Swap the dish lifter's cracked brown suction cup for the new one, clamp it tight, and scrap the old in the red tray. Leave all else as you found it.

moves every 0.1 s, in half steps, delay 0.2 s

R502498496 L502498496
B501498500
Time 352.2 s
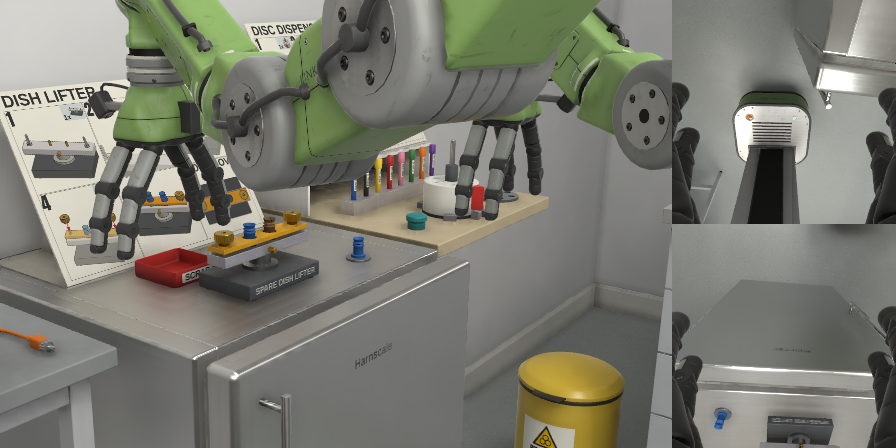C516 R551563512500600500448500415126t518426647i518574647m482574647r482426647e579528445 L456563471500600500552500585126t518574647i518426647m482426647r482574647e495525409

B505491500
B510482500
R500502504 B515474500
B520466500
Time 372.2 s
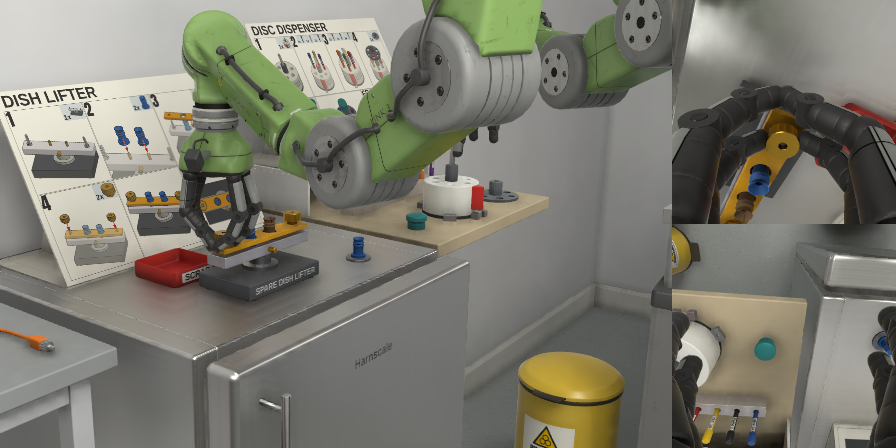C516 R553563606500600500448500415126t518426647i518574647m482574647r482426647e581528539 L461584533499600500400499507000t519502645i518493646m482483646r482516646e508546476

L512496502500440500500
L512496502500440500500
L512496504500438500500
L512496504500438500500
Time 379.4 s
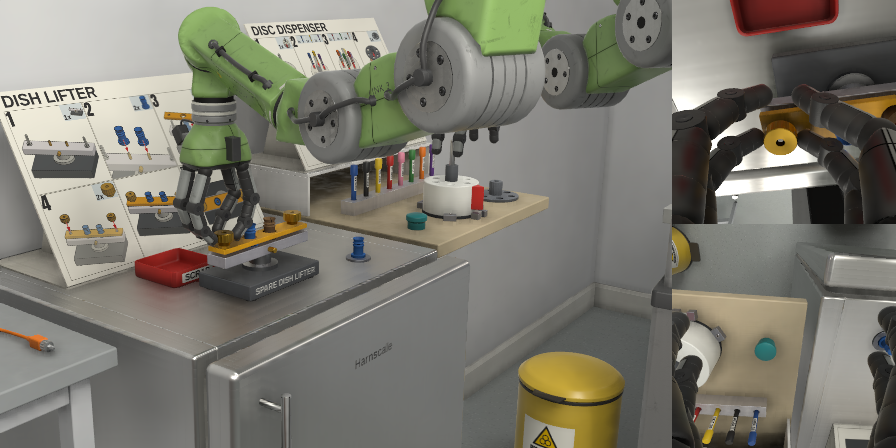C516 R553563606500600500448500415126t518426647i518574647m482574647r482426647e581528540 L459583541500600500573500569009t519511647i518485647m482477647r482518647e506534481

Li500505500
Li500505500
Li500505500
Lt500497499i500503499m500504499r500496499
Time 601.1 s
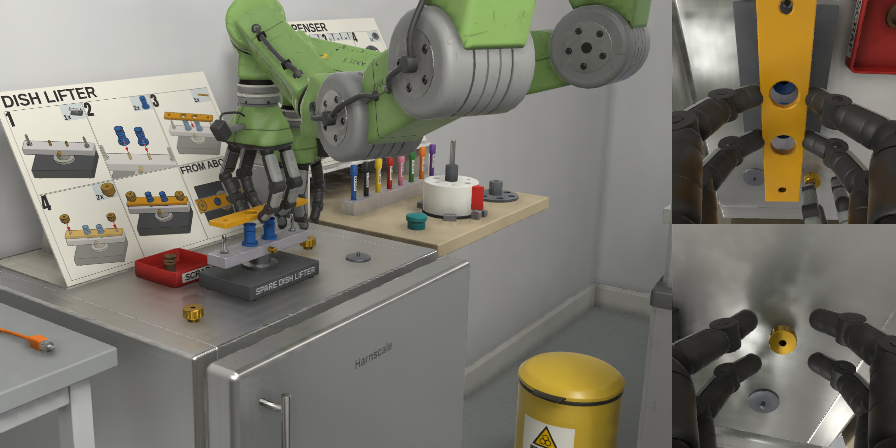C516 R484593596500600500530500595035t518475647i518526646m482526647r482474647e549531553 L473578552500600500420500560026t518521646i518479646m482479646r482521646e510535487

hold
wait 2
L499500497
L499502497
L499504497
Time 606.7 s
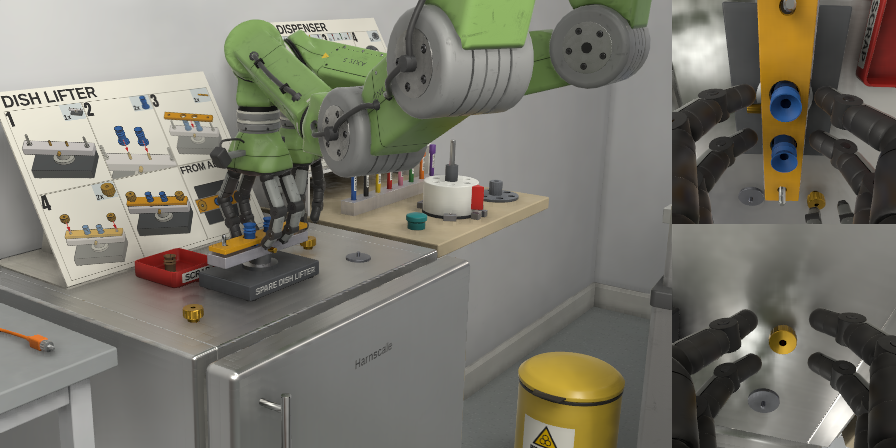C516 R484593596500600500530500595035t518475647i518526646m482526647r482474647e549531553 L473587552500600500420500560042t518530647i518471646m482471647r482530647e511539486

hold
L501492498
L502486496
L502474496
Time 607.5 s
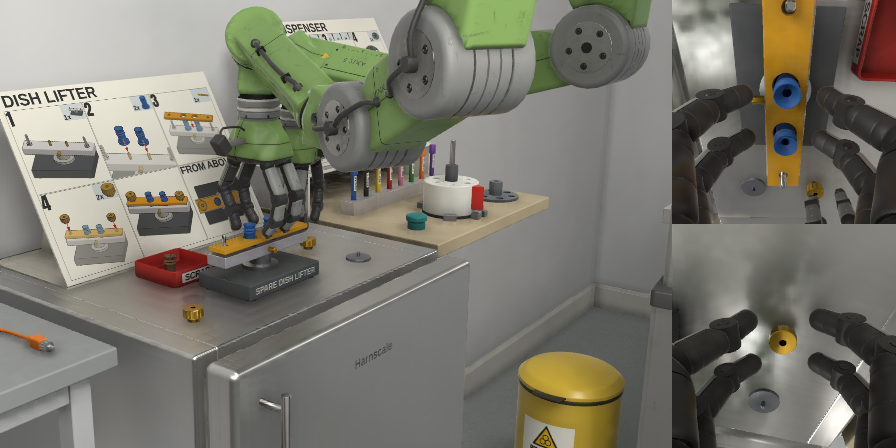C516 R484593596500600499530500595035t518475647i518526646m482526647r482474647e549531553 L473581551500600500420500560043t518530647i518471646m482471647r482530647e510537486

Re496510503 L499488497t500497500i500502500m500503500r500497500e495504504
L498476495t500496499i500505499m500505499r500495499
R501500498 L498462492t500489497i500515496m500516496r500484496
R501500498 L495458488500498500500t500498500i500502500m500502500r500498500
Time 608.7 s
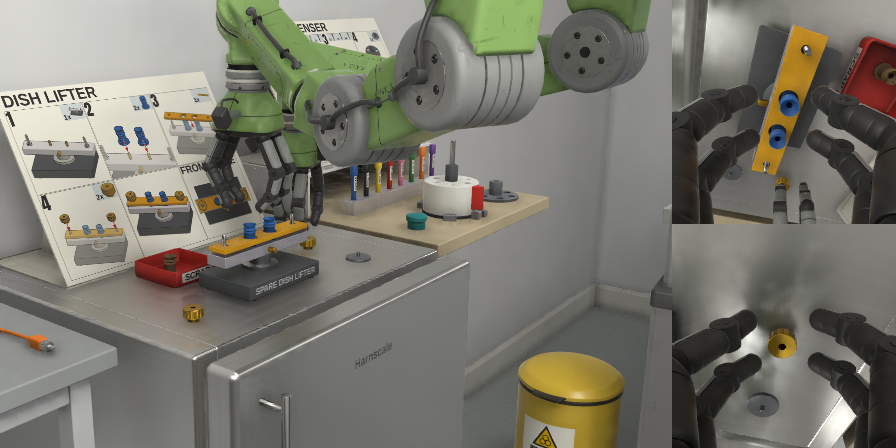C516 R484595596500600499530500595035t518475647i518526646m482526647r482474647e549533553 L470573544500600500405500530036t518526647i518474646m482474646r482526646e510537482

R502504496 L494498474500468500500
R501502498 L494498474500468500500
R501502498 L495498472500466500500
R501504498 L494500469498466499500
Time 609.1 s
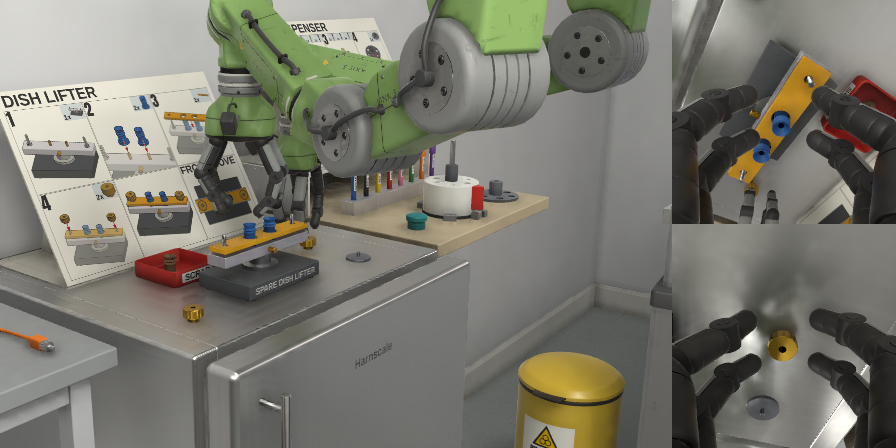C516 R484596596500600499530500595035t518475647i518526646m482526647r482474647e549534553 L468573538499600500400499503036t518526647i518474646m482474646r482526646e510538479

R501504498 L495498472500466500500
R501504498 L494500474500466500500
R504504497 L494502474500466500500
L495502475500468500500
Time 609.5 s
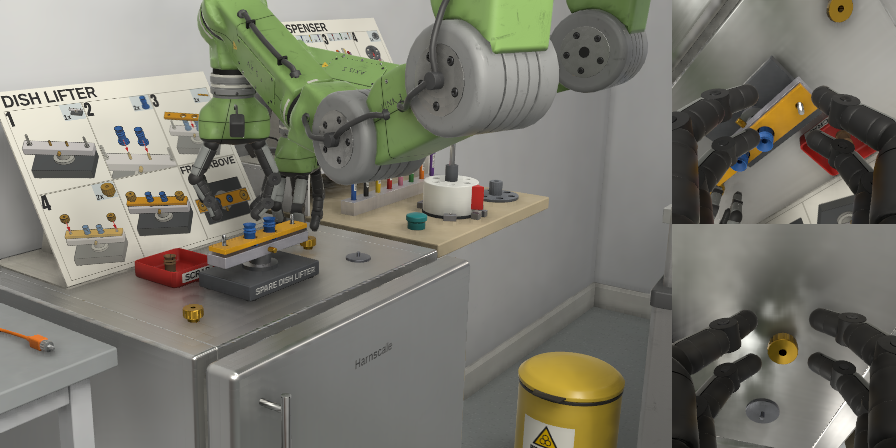C516 R484597596500600499530500595035t518475647i518526646m482526647r482474647e549534553 L466573532500600500403500477036t518526647i518474646m482474646r482526646e510539475

R502502496 L494500477500468500500
R501502498 L493502476498466499500
R501502498 L494502474498466499500
R501502498 L495500472500466500500
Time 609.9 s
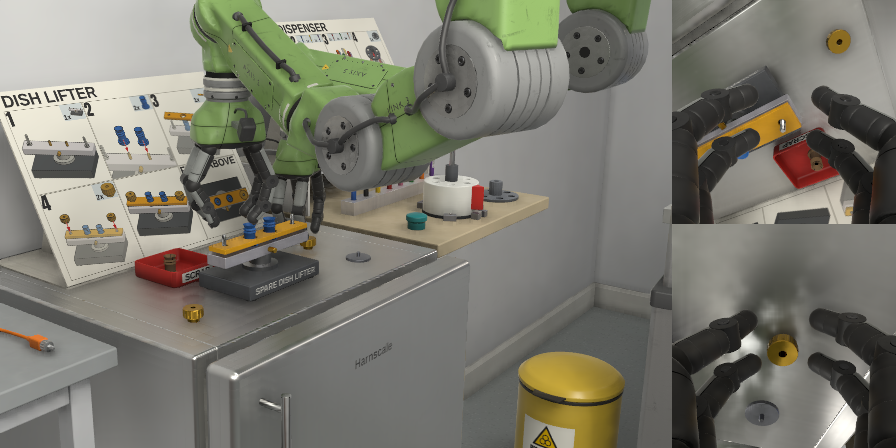C516 R484598596500600500530500595035t518474647i518526646m482526647r482474647e549534553 L465574528500600500410500456036t518526647i518474646m482474646r482526646e511540472

R501504498 L495500472500466500500
R504504497 L495504472500468500500
R504504497 L493508471500468500500
R503506499 L492510473500466500500
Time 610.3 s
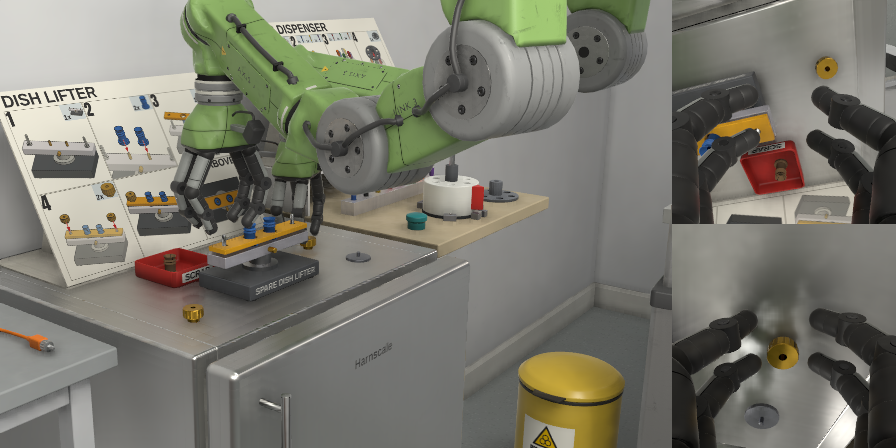C516 R484599596500600499530500595035t518475647i518526646m482526647r482474647e549535553 L463574522500600500425500434036t518526647i518474646m482474646r482526646e512540469

R500506500 L491516475500466500500
R500504500 L491524475500466500500
R501502498 L492526477500466500500
R501502498 L492526477500466500500
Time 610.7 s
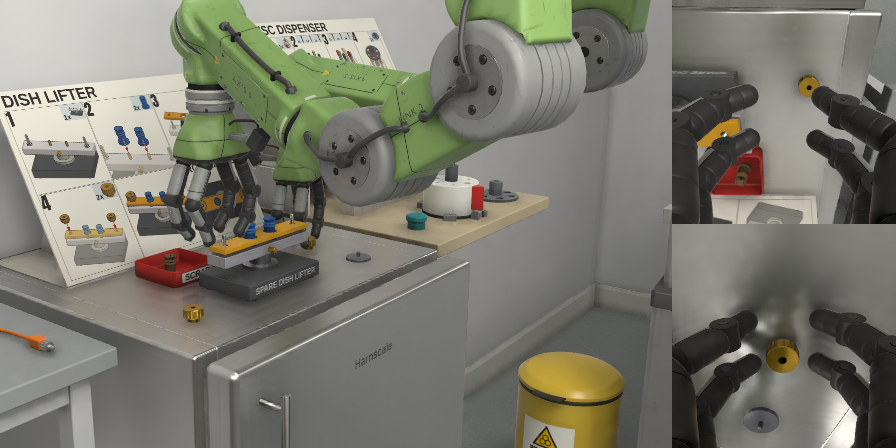C516 R484600596500600500530500595035t518475647i518526646m482526647r482474647e549535553 L461578517500600500443500418036t518526647i518474646m482474646r482526646e512544466

R501502498 L495528479500468500500
R503502499 L498532483500472500500
R504502497 L500540491500482500500
R502502496 L502546496
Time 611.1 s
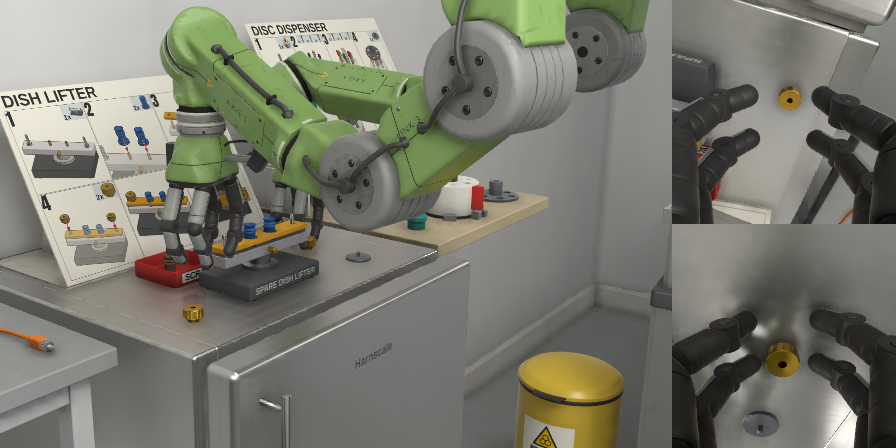C516 R484601596500600500530500595035t518475647i518526646m482526647r482474647e549535553 L459585512501600501468501405036t518526647i518474646m482474646r482526646e513550463

L503540499
R501500498 L503528499
L503514499
L503504499
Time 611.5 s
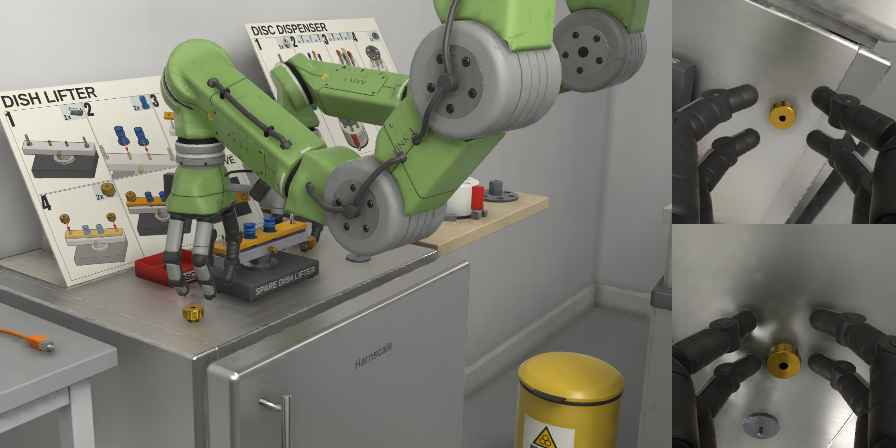C516 R484602595500600500530500595035t518475647i518526646m482526647r482474647e549536553 L459593512501600500471500404036t518526647i518474646m482474646r482526646e514554462

hold
hold
L501504498
R500498500 L500510500
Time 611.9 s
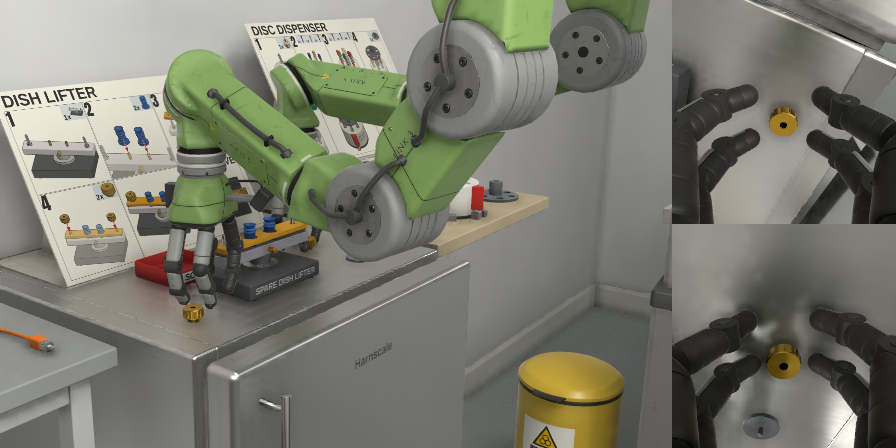C516 R484602595500600500530500595035t518475647i518526646m482526647r482474647e549536553 L459594512500600500471500404036t518526647i518474646m482474646r482526646e514555462

L500516500
L502522501
R499496497 L503522499
L501518498
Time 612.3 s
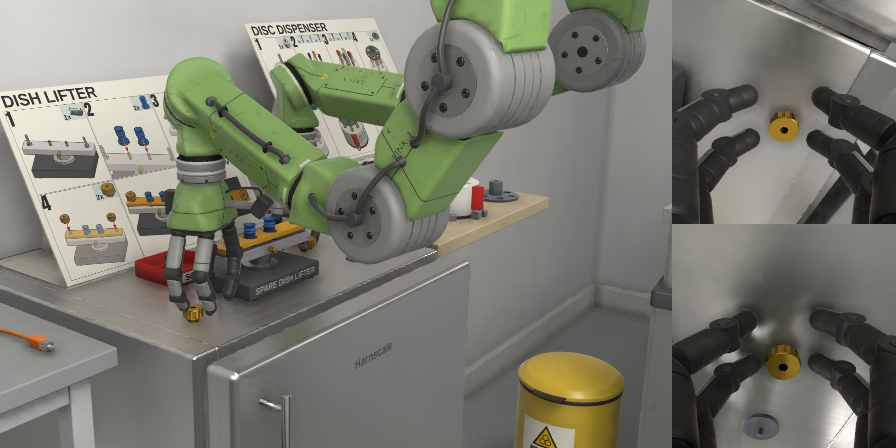C516 R484602596500600500530500595035t518475647i518526646m482526647r482474647e549536553 L459598512501600500471500404036t518526647i518474646m482474646r482526646e514556462

L499512497
L499508497
hold
hold
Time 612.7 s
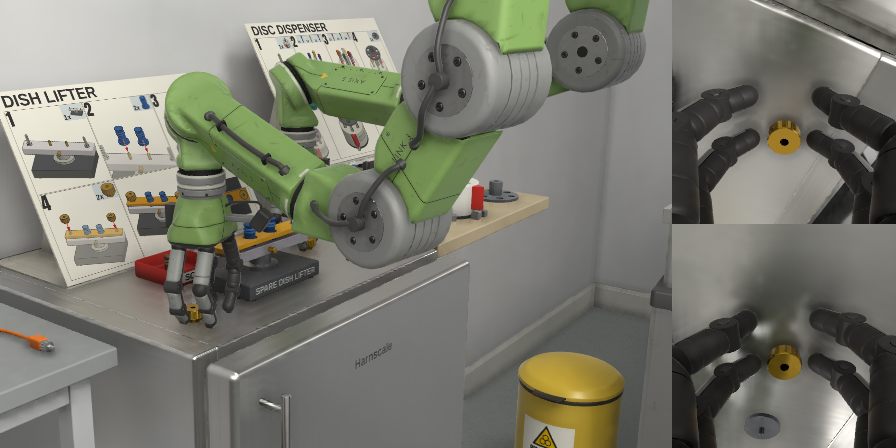C516 R484602595500600500530500595035t518475647i518526646m482526647r482474647e548535553 L459601512501600500471500404036t518526647i518474646m482474646r482526646e515556462

hold
Rt500506500i500495500m500495500r500505500 Lt500495500i500504500m500505500r500495500
hold
Rt500506500m500495500r500505500 Lt500495500i500504500
Rt500506500i500495500m500495500r500505500 Lt500495500i500504500m500505500r500495500
Rt500506500i500495500m500495500r500505500 Lt500495500i500504500m500505500r500495500
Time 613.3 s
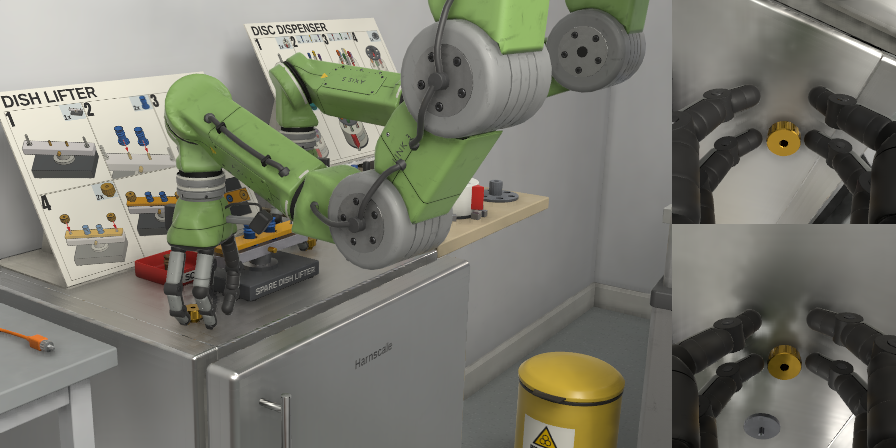C516 R484602595500600500530500595026t518480647i518522646m482522647r482478647e548535553 L459601512500600500471500404029t518522647i518477646m482478646r482522646e515557462

Rt500506500m500495500r500505500 Lt500495500i500504500r500495500
Rt500506500i500495500m500499500r500501500 Lt500495500i500504500m500501500r500501500
Rt500505499i500495500m500500499 Lt500495500i500504501m500499500r500501500
Rt500506500i500495500m500500499r500500499 Lt500495500i500504501
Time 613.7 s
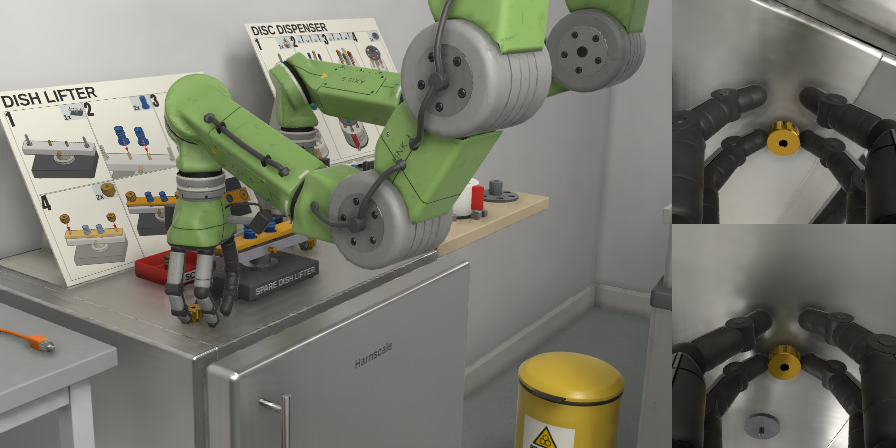C516 R484602595500600500530500595014t518487647i518517646m482519647r482481647e548535553 L459601512500600500471500404019t518516647i518481646m482481647r482519647e515556462

Rt500505500i500495500 Lt500495500i500505500
Rt500504500i500495500 Lt500495500i500506500
Rt500503500i500495500 Lt500495500i500506500m500501500
Rt500502500i500495500 Lt500495500i500505500
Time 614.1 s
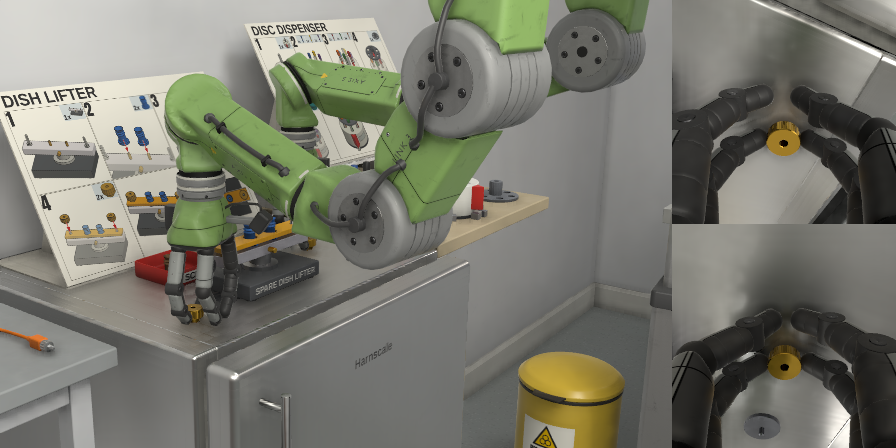C516 R484602595500600500530500595002t518493647i518511647m482520646r482480647e548535553 L459602512500600500471500404008t518510647i518486647m482480647r482520647e515557462

Ri500495500 Li500506500
Rt500503499i500496498m500496499r500505499 Lt500500499i500502499m500502499r500498499
Rt500509496i500488494m500487496r500513496 Lt500496497i500508496m500509497r500491497
Rt500515491i500480488m500479491r500522491 Lt500490494i500516491m500517493r500482493
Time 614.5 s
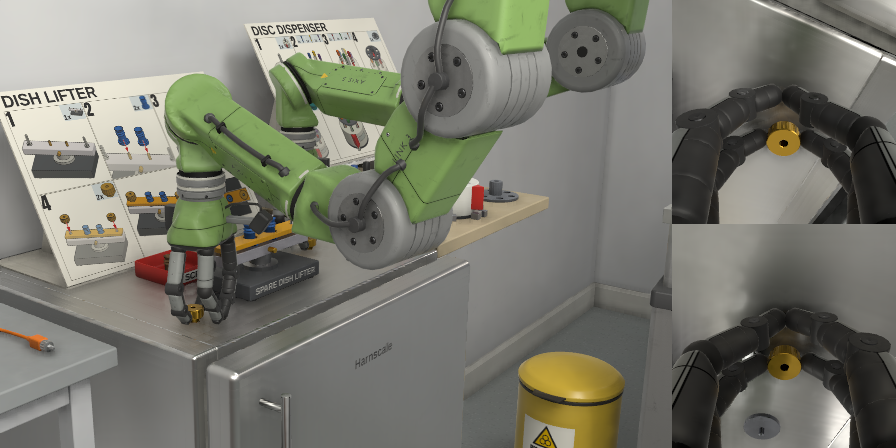C516 R484602595500600500530500595000t518494647i518508647m482520646r482480647e548535553 L459601512500600500471500404000t518505647i518491647m482480647r482520647e515557462

Rt500518489i500476485m500474488r500526488 Lt500483492i500524487m500525489r500474489
Rt500517490i500476486 Lt500484491i500524486m500526488r500474488
Rt500516491 Li500523487r500475489
Lm500525489
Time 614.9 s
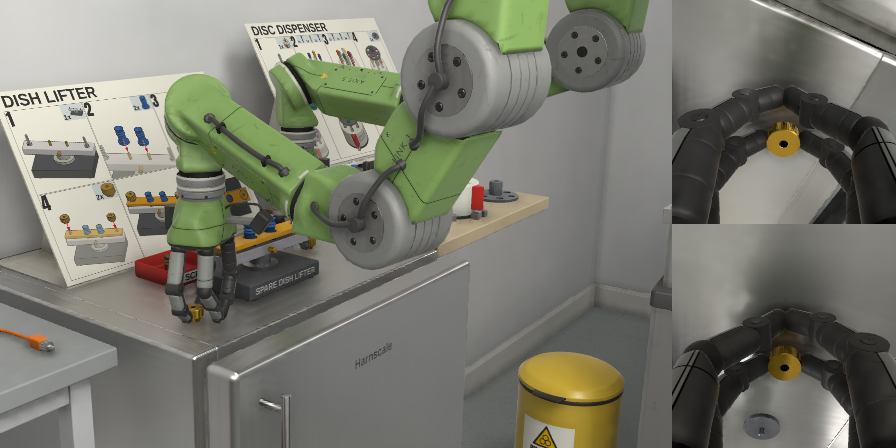C516 R484602595500600500530500595000t518497646i518507646m482518646r482483646e548535553 L459602512501600500471500404000t518504645i518494646m482483646r482517646e515557462

Lt500485492
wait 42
R501490498
R502482496
R504470497
R504458497
R501446498
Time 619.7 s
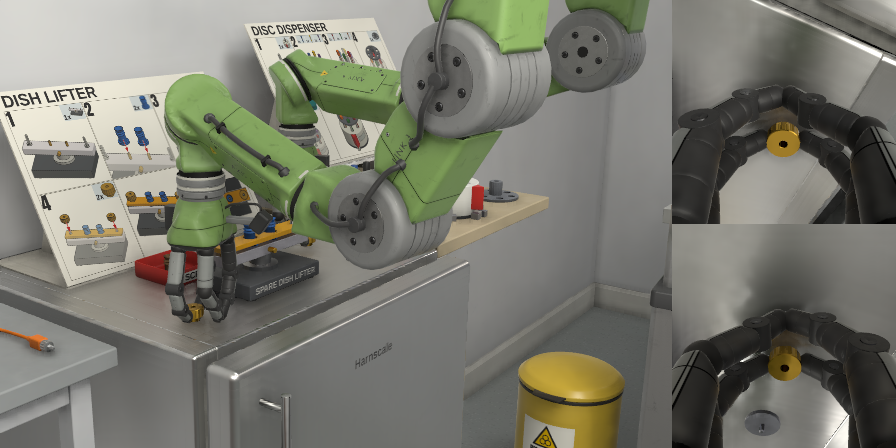C516 R484599595500600500530500595000t518497646i518507646m482518646r482483646e549535553 L459602512501600500471500404000t518504645i518494646m482483646r482517646e515557462

R500440500
R500436500
R500440496
R497450480
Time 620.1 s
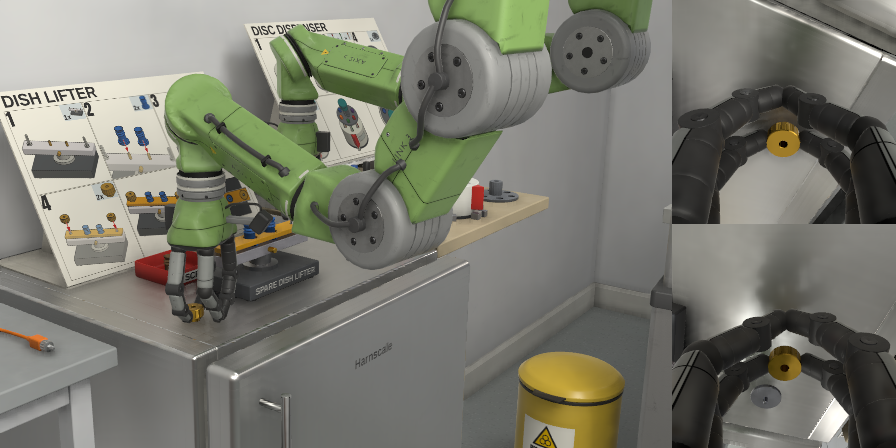C516 R484588595500600500530500595000t518497646i518507646m482518646r482483646e548530553 L459602512501600500471500404000t518504645i518494646m482483646r482517646e515557462

R495462463
R495474450
R495482441
R495484438
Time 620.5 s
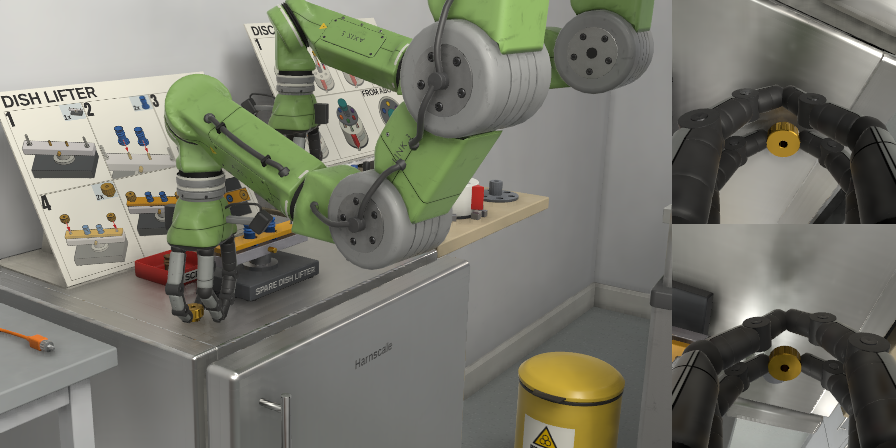C516 R483578590500600500530500595000t518497646i518507646m482518646r482483646e549527550 L459602512501600500471500404000t518504645i518494646m482483646r482517646e515556462

R493486437
R492488439
R493492442
R492502451500500500500
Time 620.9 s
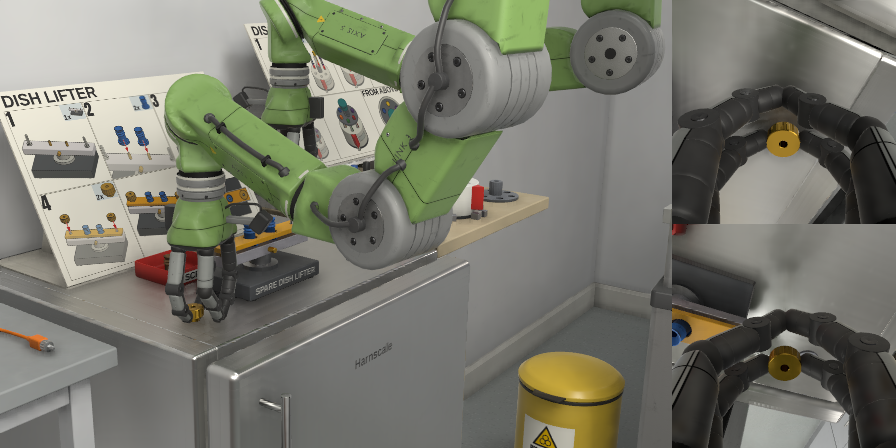C516 R481575577500600500530500595000t518497646i518507646m482518646r482483646e550527544 L459602512501600500471500404000t518504645i518494646m482483646r482517646e515556462

R495514463
R497518480
R500516491
R501508498
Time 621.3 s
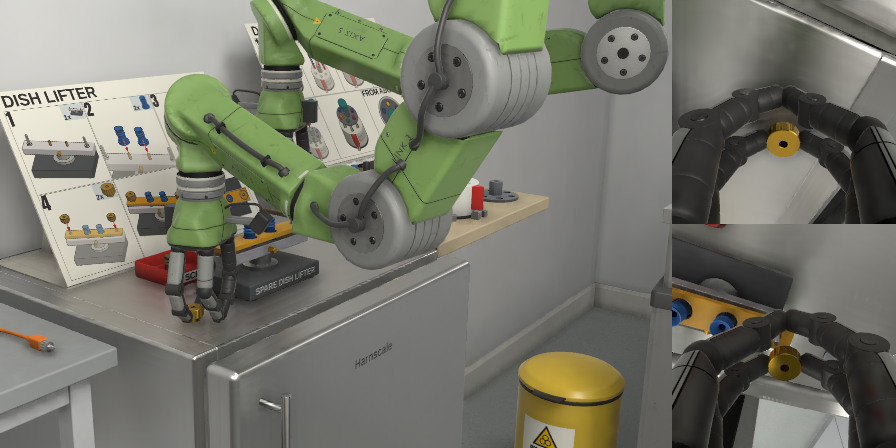C516 R480577568500600500530500596000t518497646i518507646m482518646r482483646e551529541 L459602512501600500471500404000t518504645i518494646m482483646r482517646e515556462

hold
hold
hold
hold
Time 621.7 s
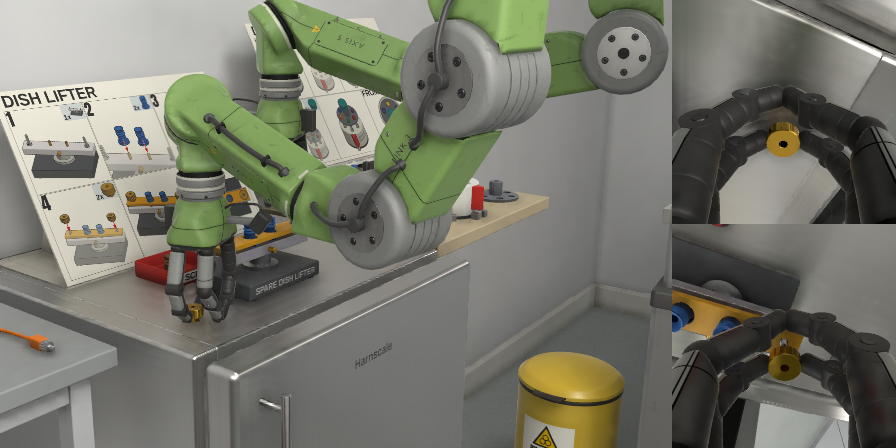C516 R479578567500600500530500596000t518497646i518507646m482518646r482483646e551530541 L459602512501600500471500404000t518504645i518494646m482483646r482517646e515556462

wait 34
R501500498
R499500497
R499502497
R501502498
R503502499
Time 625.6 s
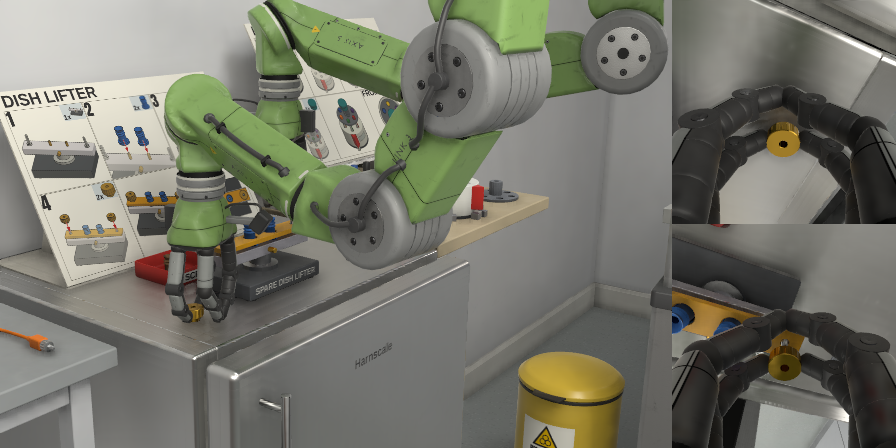C516 R479579567500600500530500596000t518497646i518507646m482518646r482483646e551530541 L459602512501600500471500404000t518504645i518494646m482483646r482517646e515556462

hold
R503500499
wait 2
R501498498
hold
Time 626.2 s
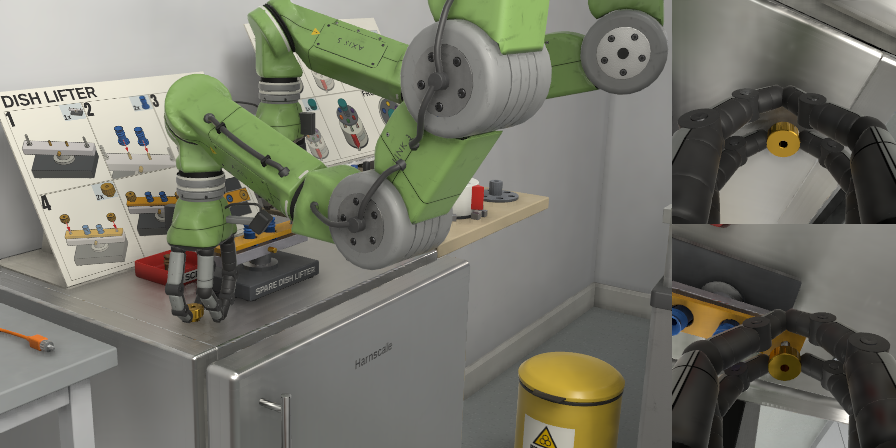C516 R479579567500600500530500595000t518497646i518507646m482518646r482483646e551530541 L459602512501600500471500404000t518504645i518494646m482483646r482517646e515557462

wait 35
R503500499
R503502499
R503502499
R501502498
R501502498
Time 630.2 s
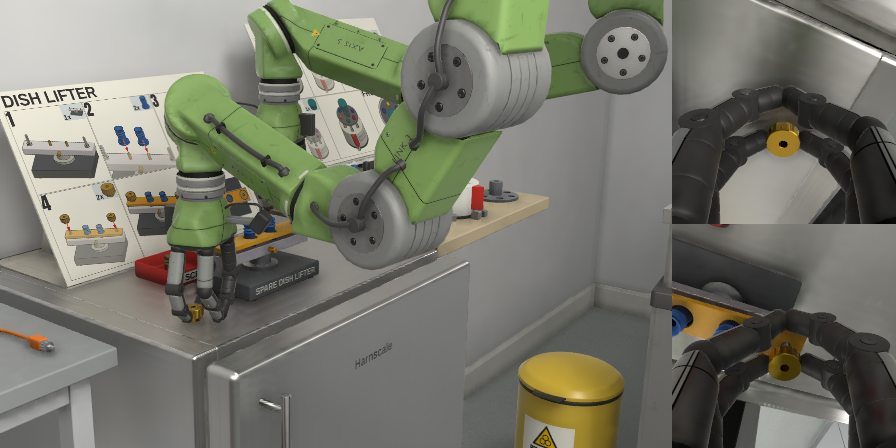C516 R479580567500600500530500595000t518497646i518507646m482518646r482483646e551531541 L459602512501600500471500404000t518504645i518494646m482483646r482517646e515557462

hold
R503500499
R503502499
R503502499
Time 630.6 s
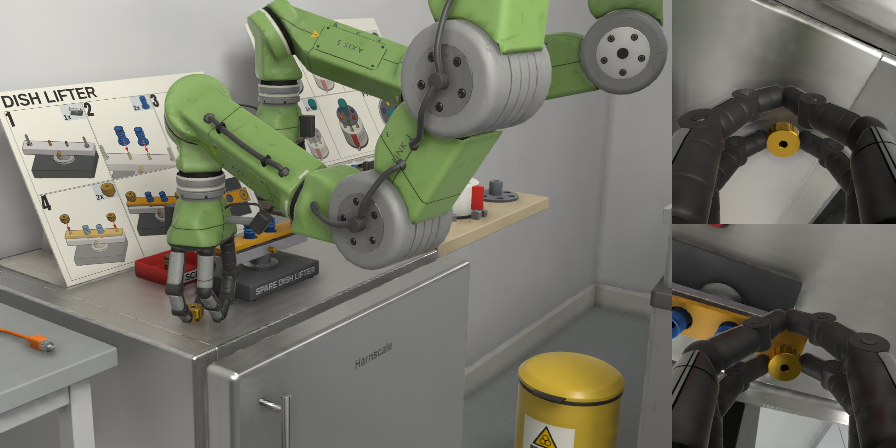C516 R479580567500600500530500596000t518497646i518507646m482518646r482483646e551531541 L459602512501600500471500404000t518504645i518494646m482483646r482517646e515556462

R503502499
hold
R501502498
R501502498
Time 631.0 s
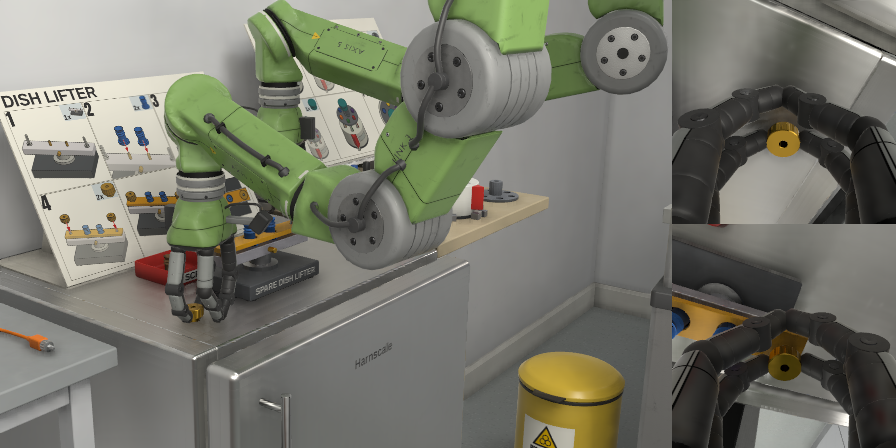C516 R479581567500600500530500596000t518497646i518507646m482518646r482483646e551531541 L459602512501600500471500404000t518504645i518494646m482483646r482517646e515557462

hold
R501500498
R501502498
R501502498
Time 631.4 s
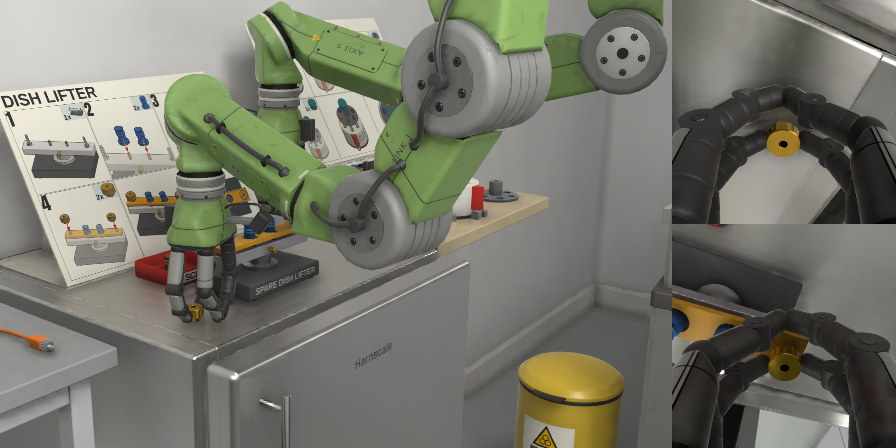C516 R479582567500600500530500596000t518497646i518507646m482518646r482483646e551531541 L459602512501600500471500404000t518504645i518494646m482483646r482517646e515556462

Rr500524489
R501500498
hold
Rm500475489
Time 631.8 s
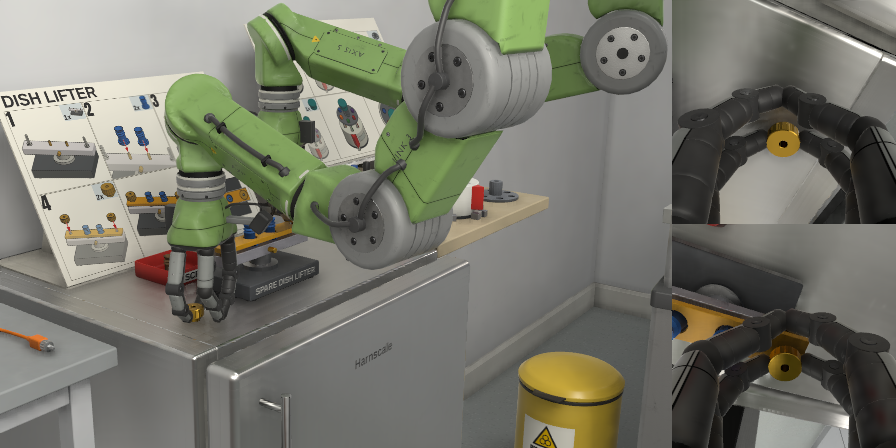C516 R479583567500600500530500596000t518497646i518507646m482518646r482483646e551532541 L459602512501600500471500404000t518504645i518494646m482483646r482517646e515556462

hold
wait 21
R502498501500516500500
R503500504500532500500
R506500506500548500500
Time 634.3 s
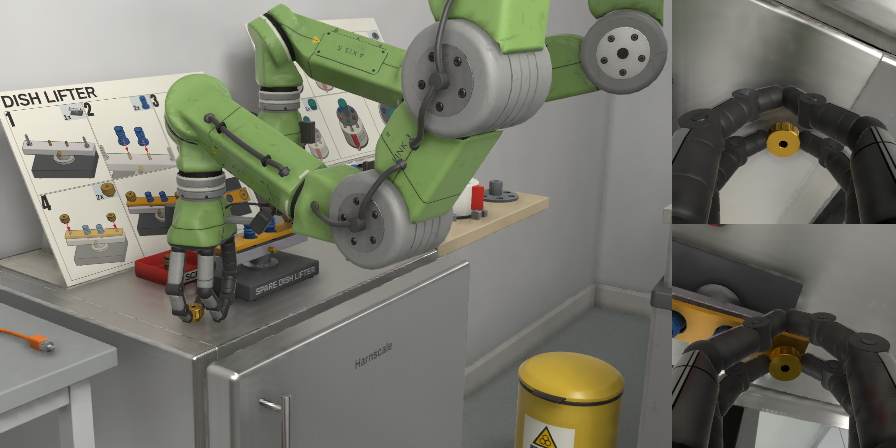C516 R479583567500600500534500594000t518497646i518507646m482518646r482483646e551532541 L459602512501600500471500404000t518504645i518494646m482483646r482517646e515556462

R508500506500558500500
R508500506500562500500
R509500505500562500500
R510500503500564500500
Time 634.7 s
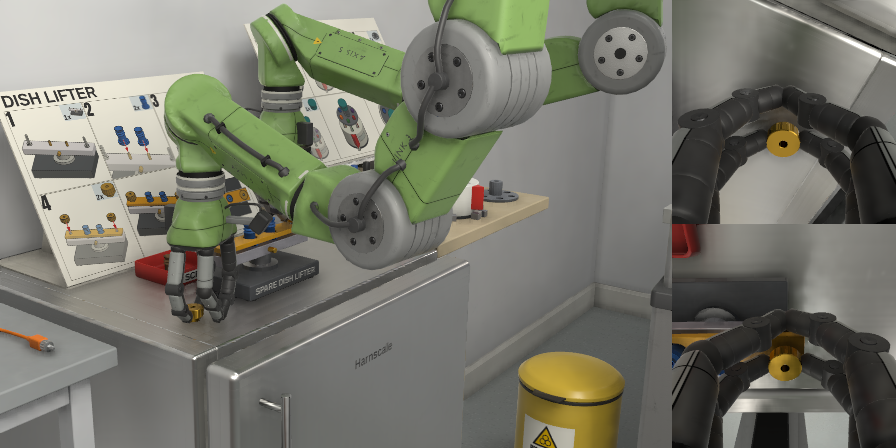C516 R480583569500600500568500573000t518497646i518507646m482518646r482483646e551534542 L459602512501600500471500404000t518504645i518494646m482483646r482517646e515556462

R510502503500564500500
R510500503500562500500
R512500502501562498500
R511500501501562498500
